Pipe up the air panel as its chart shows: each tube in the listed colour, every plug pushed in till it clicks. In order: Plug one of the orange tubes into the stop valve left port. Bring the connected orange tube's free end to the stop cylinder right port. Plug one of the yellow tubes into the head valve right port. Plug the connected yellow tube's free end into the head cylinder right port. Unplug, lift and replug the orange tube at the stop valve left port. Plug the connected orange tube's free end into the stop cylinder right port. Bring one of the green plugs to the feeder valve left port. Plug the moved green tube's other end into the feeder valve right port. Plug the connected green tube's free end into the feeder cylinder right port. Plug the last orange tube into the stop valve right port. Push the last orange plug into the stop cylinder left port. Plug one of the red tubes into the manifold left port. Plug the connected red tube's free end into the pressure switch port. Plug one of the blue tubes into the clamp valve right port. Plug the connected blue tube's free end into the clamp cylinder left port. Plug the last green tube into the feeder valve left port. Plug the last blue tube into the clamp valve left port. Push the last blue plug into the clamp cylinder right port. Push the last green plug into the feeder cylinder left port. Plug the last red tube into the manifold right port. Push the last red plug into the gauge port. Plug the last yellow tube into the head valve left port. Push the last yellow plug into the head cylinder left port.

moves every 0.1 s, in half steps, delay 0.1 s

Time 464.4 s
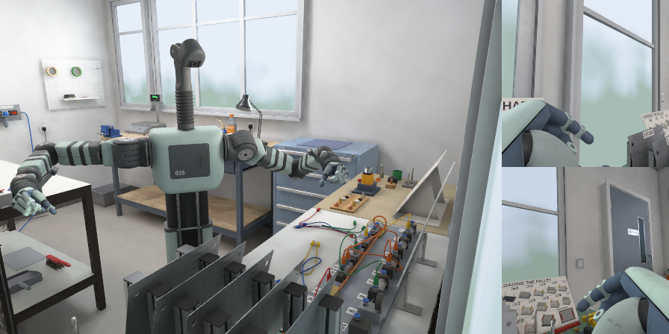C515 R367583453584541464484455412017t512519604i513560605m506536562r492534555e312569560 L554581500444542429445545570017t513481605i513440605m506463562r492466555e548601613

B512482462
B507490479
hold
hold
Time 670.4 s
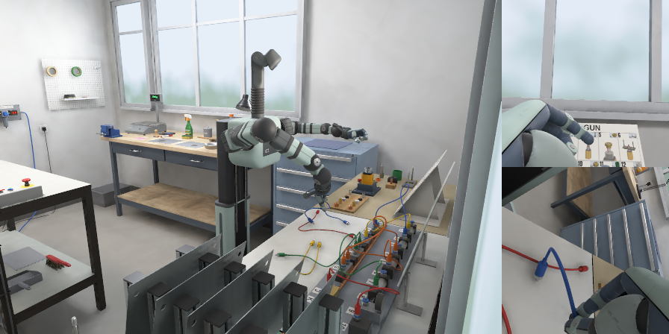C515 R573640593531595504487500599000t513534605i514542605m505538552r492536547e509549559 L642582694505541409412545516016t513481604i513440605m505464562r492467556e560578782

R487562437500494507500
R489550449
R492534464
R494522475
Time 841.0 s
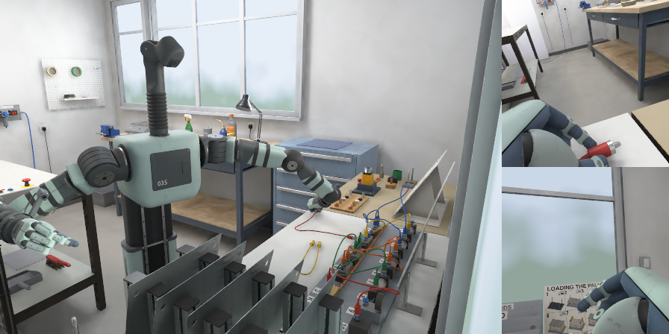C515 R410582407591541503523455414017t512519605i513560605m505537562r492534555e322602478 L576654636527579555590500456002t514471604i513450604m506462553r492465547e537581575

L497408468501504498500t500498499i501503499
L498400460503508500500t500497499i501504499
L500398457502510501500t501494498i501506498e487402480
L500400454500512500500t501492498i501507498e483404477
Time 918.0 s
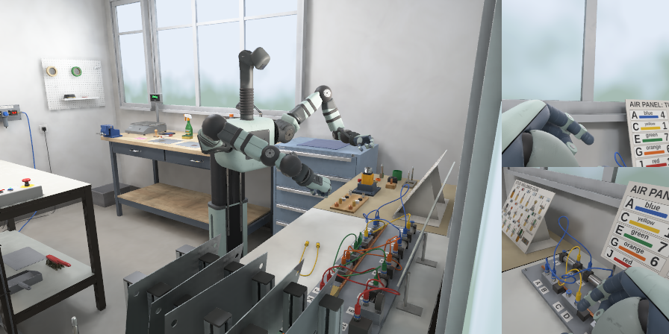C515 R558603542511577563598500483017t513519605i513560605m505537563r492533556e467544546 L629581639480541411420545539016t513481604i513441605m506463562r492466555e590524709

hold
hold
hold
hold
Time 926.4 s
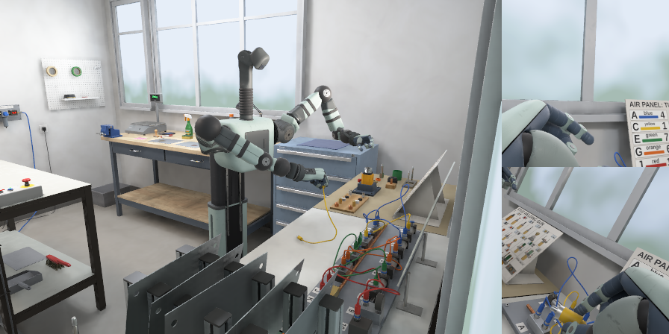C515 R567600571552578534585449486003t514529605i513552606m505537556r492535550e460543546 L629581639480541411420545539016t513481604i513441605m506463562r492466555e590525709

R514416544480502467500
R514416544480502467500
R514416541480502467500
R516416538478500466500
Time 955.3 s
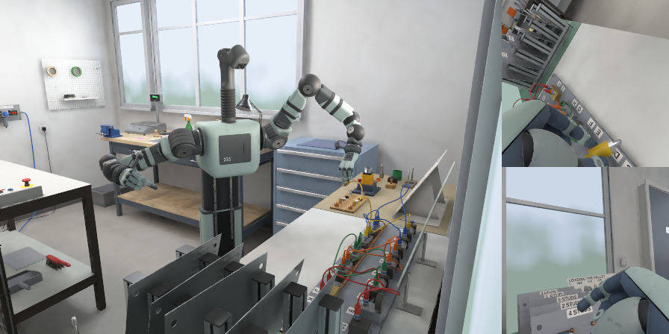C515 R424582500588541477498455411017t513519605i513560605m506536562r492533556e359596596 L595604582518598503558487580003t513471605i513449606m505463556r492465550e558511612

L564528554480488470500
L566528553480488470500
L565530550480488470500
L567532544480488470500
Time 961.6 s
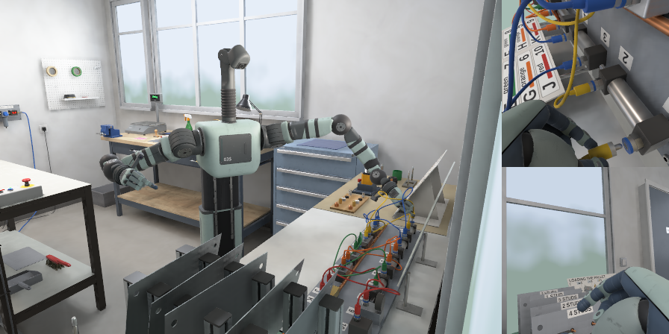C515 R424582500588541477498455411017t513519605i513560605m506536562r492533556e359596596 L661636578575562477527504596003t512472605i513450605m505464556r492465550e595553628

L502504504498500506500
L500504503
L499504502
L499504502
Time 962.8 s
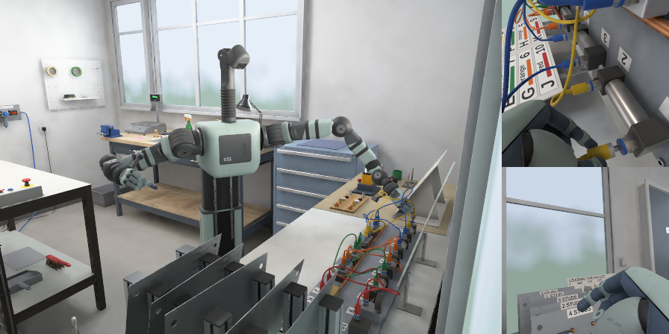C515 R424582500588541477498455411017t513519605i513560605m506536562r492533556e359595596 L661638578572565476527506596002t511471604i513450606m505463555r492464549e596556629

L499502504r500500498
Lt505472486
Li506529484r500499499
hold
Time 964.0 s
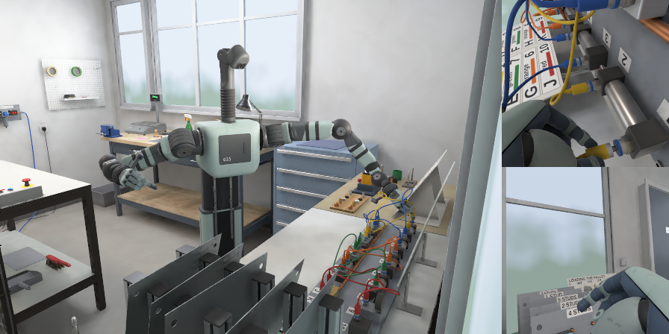C515 R424582500588541477498455411017t513519605i513560605m506536562r492533556e359595596 L661639578572564473527511596000t510469604i513450606m505463553r492464547e597559631

L503514510
L503518512499498502500
L502522514
L503524515500500503500
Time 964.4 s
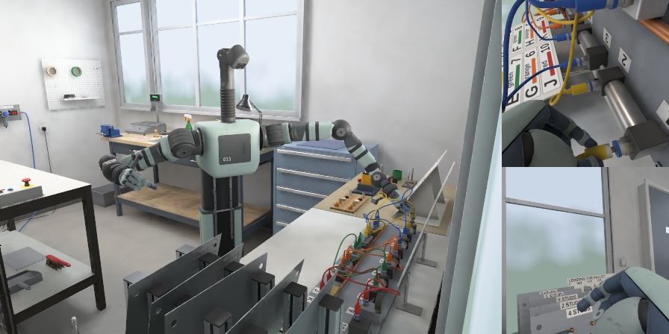C515 R424582500588541477498455411017t513519605i513560605m506536562r492533556e359595596 L661639578572563472526513596000t509468603i513449606m505463553r492464547e597560631

L505522514500500503500
hold
hold
L506522515
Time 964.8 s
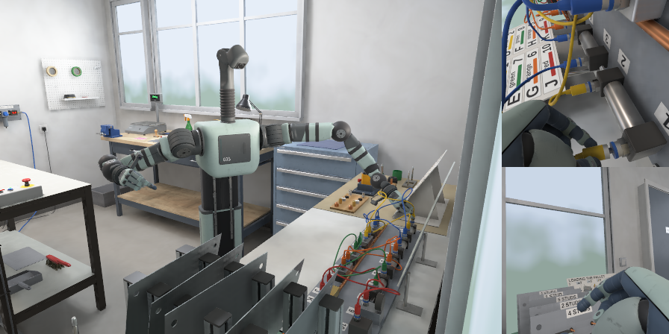C515 R424582500588541477498455411017t513519605i513560605m506536562r492533556e359595596 L661640579572563470527514595000t507467603i513449606m505463553r492464547e598562632

hold
L506524515503498502500
L508524516
hold
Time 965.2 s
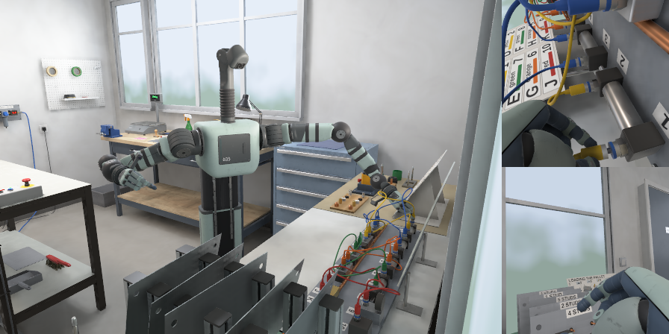C515 R423582500588541477498455411017t513519605i513560605m506536562r492533556e359595596 L661640579572563470527515595000t505466602i513448606m505463553r492464547e598562632

hold
hold
L502508507t508481492i505525489
L499498502t503494498i502509497
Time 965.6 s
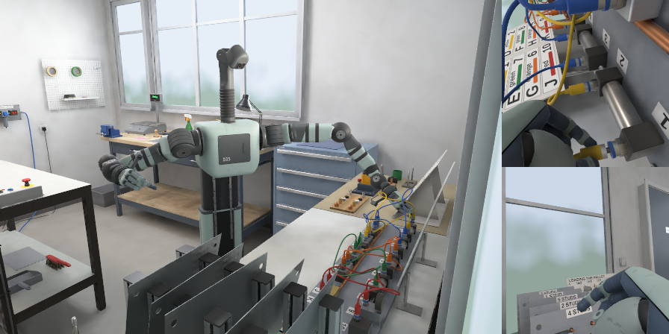C515 R423582500588541477498455411017t513519605i513560605m506536562r492533556e359595596 L661640579572563470526515595000t505466602i513448606m505463553r492464547e598563632

L499496502t499500500i500499500
Lt499500500
Lt500500499
Lt501500500i500500499
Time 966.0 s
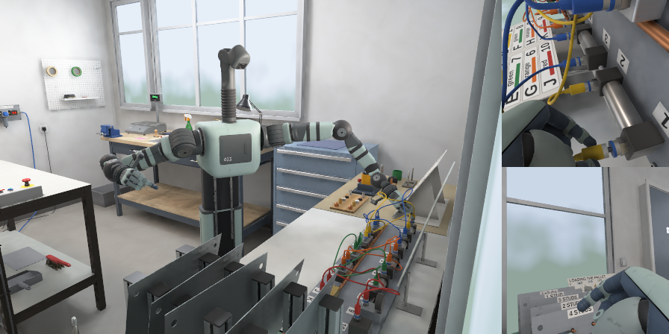C515 R425582500588541477498455411017t513519605i513560605m506536562r492533556e359595596 L661640579571564472526514596002t505468603i513446606m505463553r492464547e597560631

Lt500502500i499498500
Lt502507500i499495499m500500502r500501502
Lt506509501i500497499r500501504
Lt506507502i500500499m500501506r500501504
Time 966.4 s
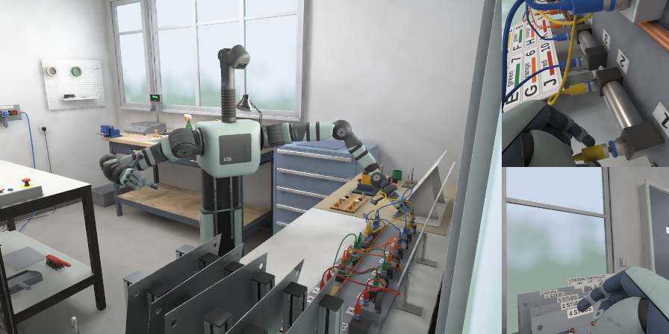C515 R424582500588541477498455411017t513519605i513560605m506536562r492533556e359595596 L661640579571564472526513596007t506472603i512443606m505463554r492464548e597560631

Lm500500504r500501505
L500494497499502504500t502501501m500499504r500501504
L502490497499504512500m500499503r500501504
L502488497500504513500t501500500m500500502
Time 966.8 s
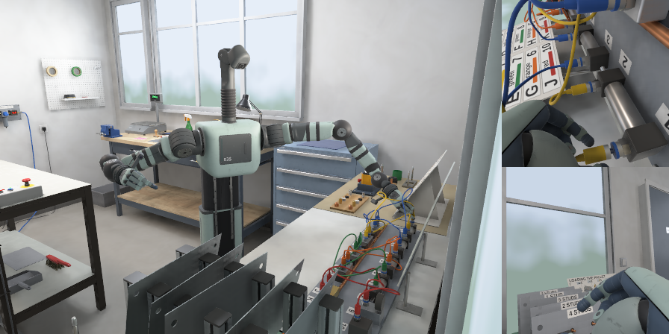C515 R424582500588541477498455411017t513519605i513560605m506536562r492533556e359595596 L661639578569566471526514595012t512478604i512443605m505463559r492466554e597560631

L502488497500502513500m500500502
hold
L500496500m500500501
hold
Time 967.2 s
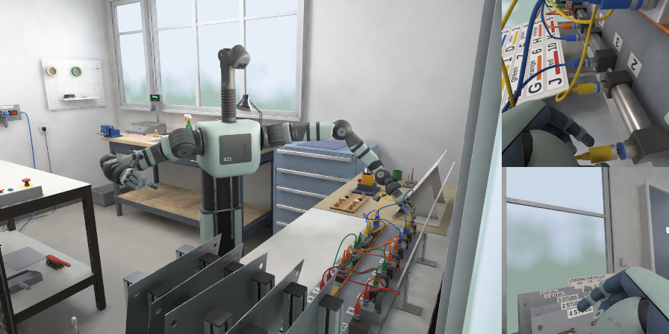C515 R424582500588541477498455411017t513519605i513560605m506536562r492533556e359595596 L662638578564571470526516595012t512478604i512443605m505463561r492466555e597560632

Lm500501501
hold
Lm500500501
Lr500501501
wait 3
Lr500499500
hold
Lr500499499
hold
Li500499500
Lt500496500i500503500
L499498504t500495500i500504500
L499500504
Lt500496500i500504500
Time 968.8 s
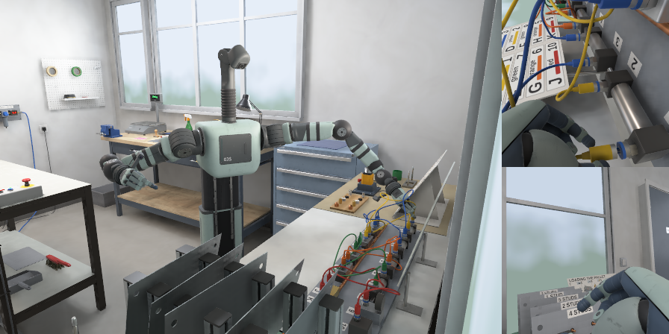C515 R424582500588541477498455411017t513519605i513560605m506536562r492533556e359595596 L662638578564571470526516595006t512474604i513446605m505463563r492466555e598560632

Lt500496500i500504500
Lt501501500i501504500
Lt501499500i500501500
Lt501493498i501505498m500500499
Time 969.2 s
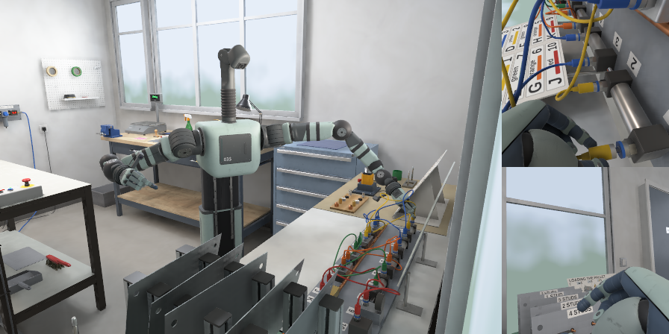C515 R424582500588541477498455411017t513519605i513560605m506536562r492533556e359595596 L662638578564571470526516595005t512474605i513449606m505463563r492466555e598560632

Lt501488497i501509497m500500497r500500497
Lt501488497i501510497
L499498502m500500497
Lt502489497m500500497r500500498
Lt503481493i503517493r500500498
L498500503t504472487i505526487m500500497r500500498
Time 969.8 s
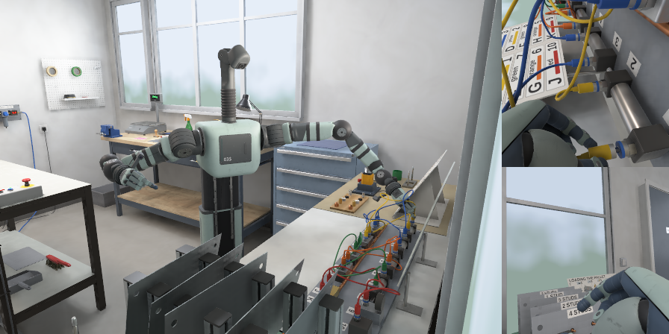C515 R424582500588541477498455411017t513519605i513560605m506536562r492533556e359595596 L662638578564571470526516595003t512472605i513450605m506463559r492466552e598560632

Lt504470486i505527486r500500498
L499500504m500500497r500500498
Li505527486r500499498
Lt505471486m500500498r500499498
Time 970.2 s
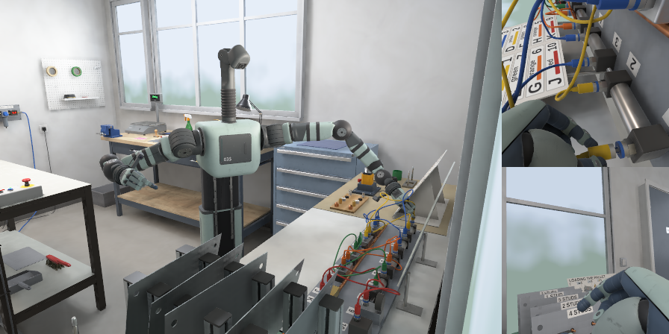C515 R424582500588541477498455411017t513519605i513560605m506536562r492533556e359595596 L662638578564571470526516595001t511470604i514450605m506463556r492466550e598560632

hold
hold
L499504504499500502500m500499498r500499499
L500506507
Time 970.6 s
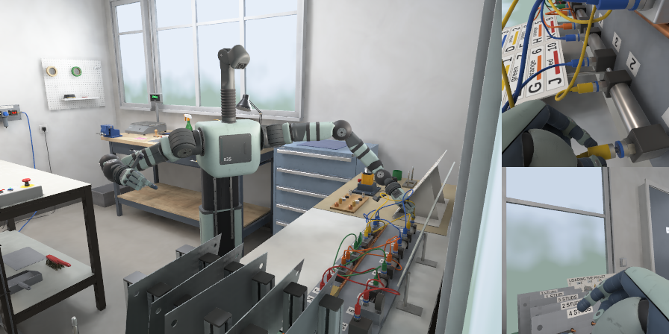C515 R424582500588541477498455411017t513519605i513560605m506536562r492533556e359595596 L662638578564571470526516595001t511470604i513450605m506463554r492465548e598560632

L501510508497500500500
L501514508496500502500
L501512508
hold
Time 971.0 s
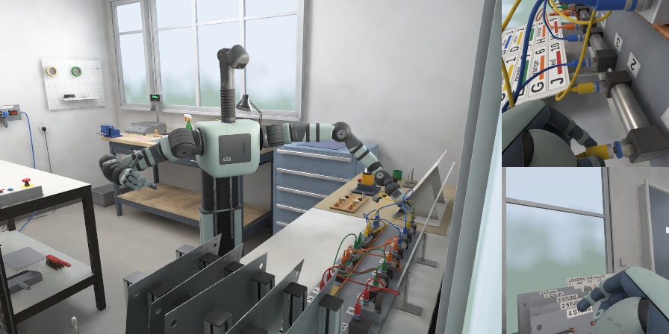C515 R424582500588541477498455411017t513519605i513560605m506536562r492533556e359595596 L662639579564570467527520594001t510469604i513449605m506462552r492464547e598562634

hold
L503516510
L503522512500500503500
L505526514499500502500
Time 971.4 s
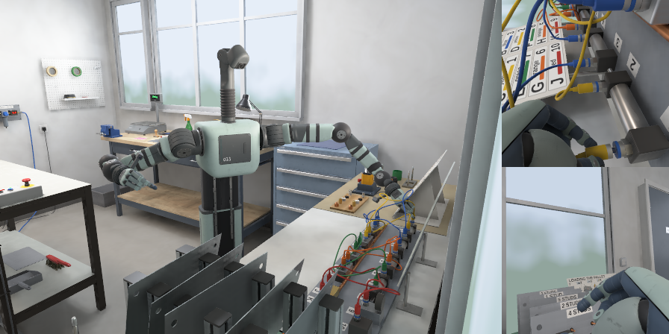C515 R424582500588541477498455411017t513519605i513560605m506536562r492533556e359595596 L662639579563570467527520594000t509469604i513449605m506462552r492464547e598563634

L505526514
L505524514
hold
L504516511503498502500
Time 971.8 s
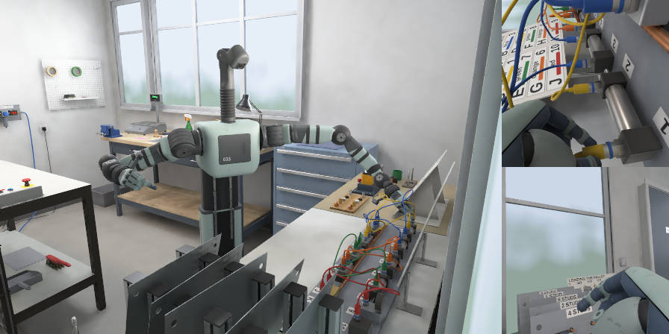C515 R424582500588541477498455411017t513519605i513560605m506536562r492533556e359595596 L662641579563569466527522594000t507467603i513448606m506462552r492464547e598566635

hold
hold
L502508504t509475488i506530485
L499500502t507483493i504522491m500500502r500501502
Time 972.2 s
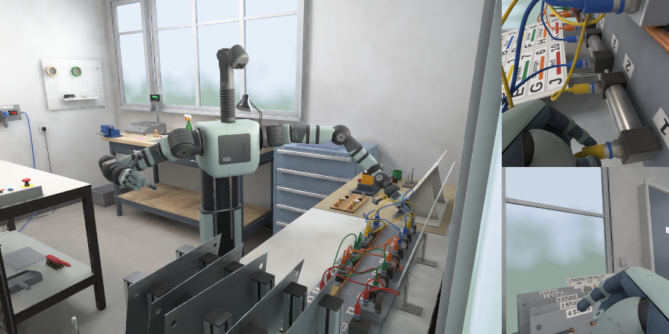C515 R424582500588541477498455411017t513519605i513560605m506536562r492533556e359595596 L661641579563570466527522594000t507467603i513448606m506462552r492464547e598566635

L499500502t506500499i501506497m500501506r500502505
L498500503t505512501i500494499m500501508r500501506
L490494507t505514501i500492500m500501504r500501505
L480484513t504514501i500492500m500500502r500501506
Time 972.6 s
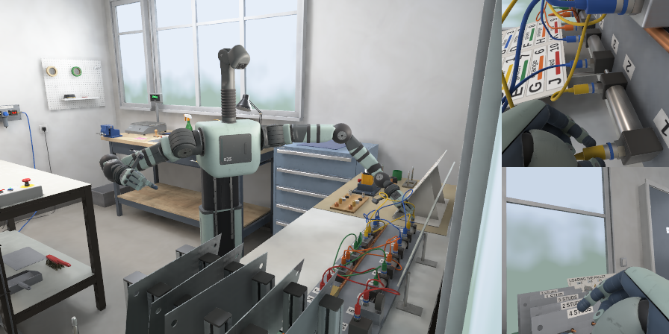C515 R424582500588541477498455411017t513519605i513560605m506536562r492533556e359595596 L661641579563571467526521594006t511473604i513445605m506463559r492466552e598564634

L464470520t501506500m500500502r500501503
L448462528t500501500i500499500m499500503
L432456536
L420454545m500500502
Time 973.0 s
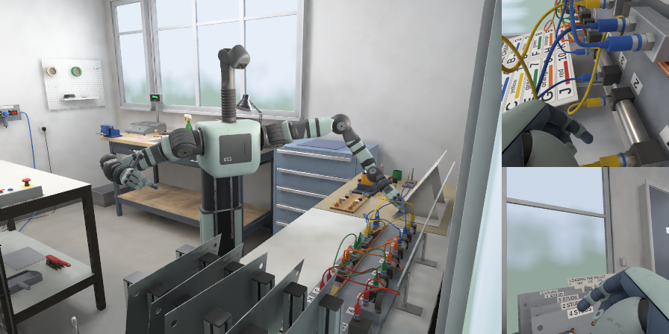C515 R424582500588541477498455411017t513519605i513560605m506536562r492533556e359596596 L652635584563571467526521594018t513482604i513439605m505463561r492467556e597554636

L418450548
L421446548500504500500
L426436541500512500500e471432521
L429426537500520500500e466432532
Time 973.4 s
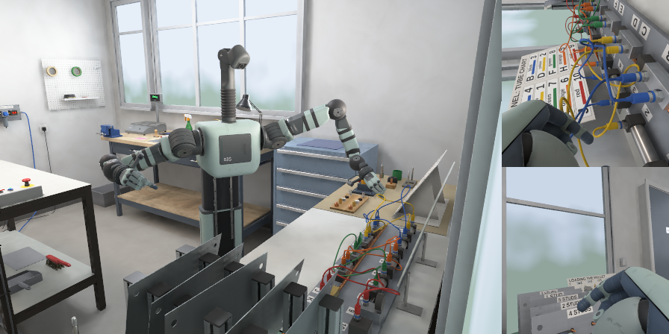C515 R424582500588541477498455411017t513519605i513560605m506536562r492533556e359595596 L634624594562571466528521594017t513481604i513440605m505463562r492467556e592538637

L433420532500524500500e459430531
L434418530500524500500e453432529
L434418527500524500500e450436520
L434420527500526500500e443438522
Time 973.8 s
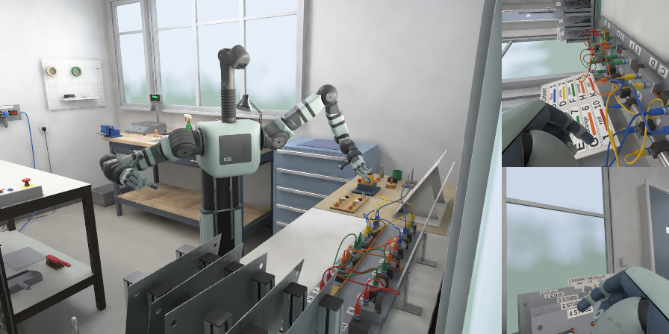C515 R424582500588541477498455411017t513519605i513560605m506536562r492533556e359596596 L620606601556570456543521588017t513481604i513440605m506463563r492467556e583522644

L438422525500524500500e440442529
L442426526500522500500
L452438524502520501500
L465456516502516501500
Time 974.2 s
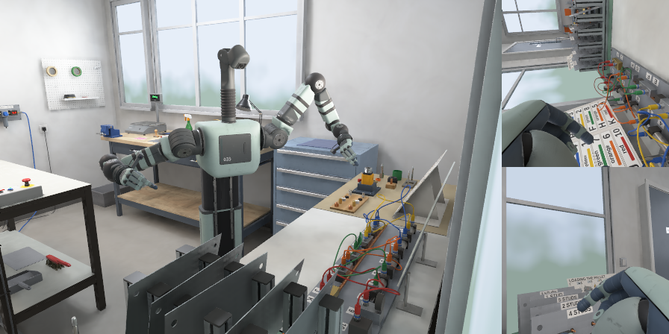C515 R424582500588541477498455411017t513519605i513560605m506536562r492533556e359595596 L606590606548570447557521580017t513481604i513440605m506463563r492467556e570509649

L483476509
hold
hold
hold
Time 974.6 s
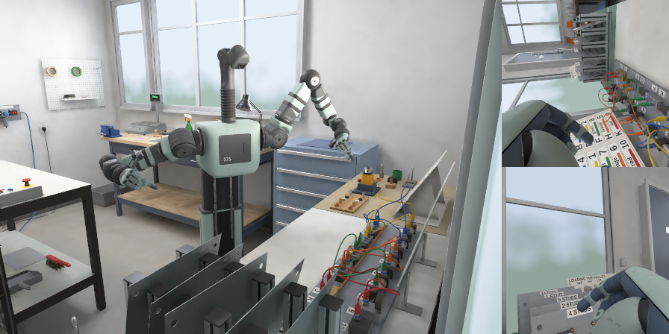C515 R424582500588541477498455411017t513519605i513560605m506536562r492533556e359595596 L603585607545570445561520577017t513481604i513440605m506463563r492467556e565506649

L499500502
hold
hold
hold
hold
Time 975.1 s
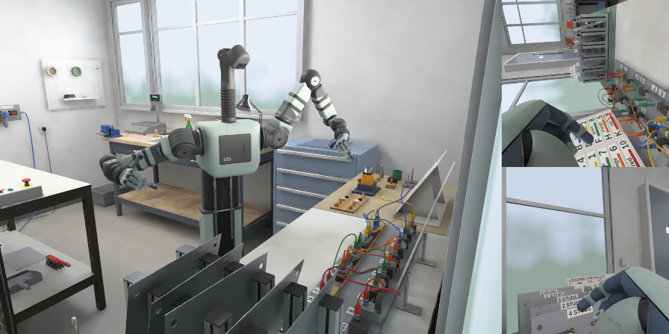C515 R424582500588541477498455411017t513519605i513560605m506536562r492533556e359595596 L603585607545570445561520577017t513481604i513440605m506463563r492467556e565506649

hold
hold
hold
hold
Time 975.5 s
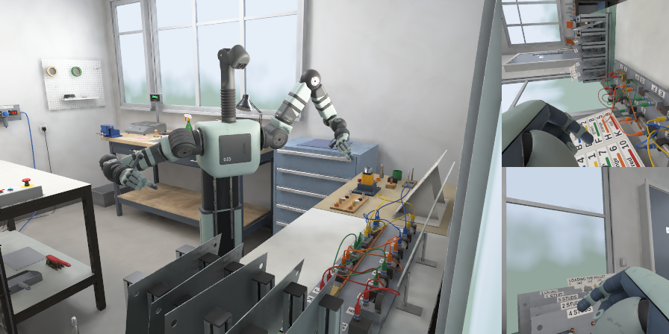C515 R424582500588541477498455411017t513519605i513560605m506536562r492533556e359595596 L603585607545570445561520577017t513481604i513440605m506463563r492467556e565506649

hold
hold
hold
hold
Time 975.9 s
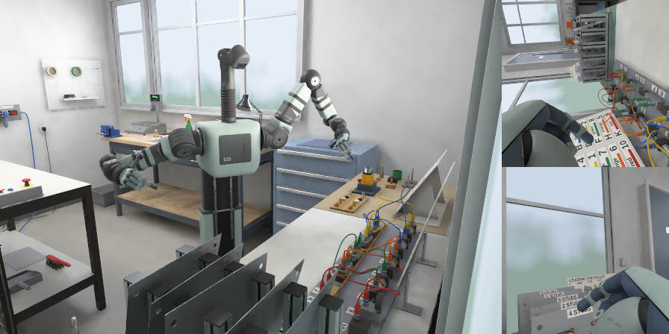C515 R424582500588541477498455411017t513519605i513560605m506536562r492533556e359595596 L603585607545570445561520577017t513481604i513440605m506463563r492467556e565506649

done
